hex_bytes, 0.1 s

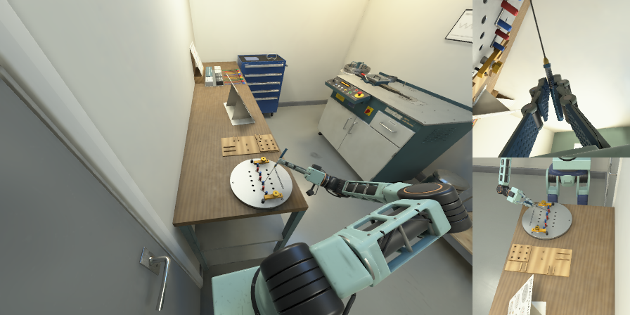R 227 558 553, -88 -13 46, -28 -65 -71, 9. Base. Camera 693, 0 69 72, 100 0 0

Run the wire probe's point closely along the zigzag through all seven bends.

81582180E800800800FFF800800800
